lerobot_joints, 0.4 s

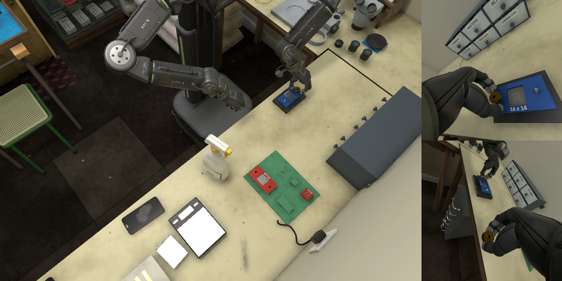R joints 33 79 -65 128 56 -36 11, 379 -232 909, 0 0 -100, 71 71 0, 18, tips 13 23 104, 19 54 105, 5 53 105, -9 36 47, -18 35 43. L joints 87 13 -126 102 45 -77 132, 481 48 870, 0 1 -100, -91 -41 0, 32, tips 13 -17 104, 20 -61 106, 5 -62 105, -8 -34 55, -18 -33 50. Torso joints 792. Base. Camera 783 -713 1903, -32 29 -90, 67 75 0
{"right_j1.pos": 33.2, "right_j2.pos": 79.0, "right_j3.pos": -65.0, "right_j4.pos": 128.4, "right_j5.pos": 55.5, "right_j6.pos": -35.8, "right_j7.pos": 10.7, "right_grip.pos": 23, "right_thumb_x.pos": 12.5, "right_thumb_y.pos": 22.6, "right_thumb_z.pos": 104.2, "right_index_x.pos": 19.3, "right_index_y.pos": 54.1, "right_index_z.pos": 104.8, "right_middle_x.pos": 4.9, "right_middle_y.pos": 52.7, "right_middle_z.pos": 104.8, "right_ring_x.pos": -8.9, "right_ring_y.pos": 35.8, "right_ring_z.pos": 47.2, "right_little_x.pos": -18.4, "right_little_y.pos": 35.1, "right_little_z.pos": 43.2, "left_j1.pos": 87.3, "left_j2.pos": 13.0, "left_j3.pos": -126.3, "left_j4.pos": 102.3, "left_j5.pos": 44.8, "left_j6.pos": -77.2, "left_j7.pos": 132.3, "left_grip.pos": 40, "left_thumb_x.pos": 12.7, "left_thumb_y.pos": -16.6, "left_thumb_z.pos": 104.4, "left_index_x.pos": 20.0, "left_index_y.pos": -60.5, "left_index_z.pos": 105.6, "left_middle_x.pos": 5.1, "left_middle_y.pos": -62.1, "left_middle_z.pos": 105.3, "left_ring_x.pos": -8.5, "left_ring_y.pos": -33.7, "left_ring_z.pos": 55.3, "left_little_x.pos": -18.1, "left_little_y.pos": -33.1, "left_little_z.pos": 49.5, "t1.pos": 791.6, "forward.pos": 0.0, "left.pos": 0.0, "turn_left.pos": 0.0}

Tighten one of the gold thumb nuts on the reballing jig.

{"right_j1.pos": 33.2, "right_j2.pos": 79.0, "right_j3.pos": -65.0, "right_j4.pos": 128.4, "right_j5.pos": 55.5, "right_j6.pos": -35.8, "right_j7.pos": 10.7, "right_grip.pos": 4, "right_thumb_x.pos": 11.8, "right_thumb_y.pos": 34.6, "right_thumb_z.pos": 101.3, "right_index_x.pos": 19.1, "right_index_y.pos": 47.1, "right_index_z.pos": 102.8, "right_middle_x.pos": 4.8, "right_middle_y.pos": 48.5, "right_middle_z.pos": 103.1, "right_ring_x.pos": -9.1, "right_ring_y.pos": 36.1, "right_ring_z.pos": 47.1, "right_little_x.pos": -17.9, "right_little_y.pos": 34.3, "right_little_z.pos": 43.7, "left_j1.pos": 87.8, "left_j2.pos": 13.4, "left_j3.pos": -126.6, "left_j4.pos": 103.1, "left_j5.pos": 44.0, "left_j6.pos": -76.2, "left_j7.pos": 131.0, "left_grip.pos": 23, "left_thumb_x.pos": 12.7, "left_thumb_y.pos": -22.1, "left_thumb_z.pos": 104.4, "left_index_x.pos": 20.0, "left_index_y.pos": -51.4, "left_index_z.pos": 105.6, "left_middle_x.pos": 5.1, "left_middle_y.pos": -54.4, "left_middle_z.pos": 105.3, "left_ring_x.pos": -8.5, "left_ring_y.pos": -33.9, "left_ring_z.pos": 55.3, "left_little_x.pos": -17.9, "left_little_y.pos": -33.2, "left_little_z.pos": 49.6, "t1.pos": 791.6, "forward.pos": 0.0, "left.pos": 0.2, "turn_left.pos": 0.0}
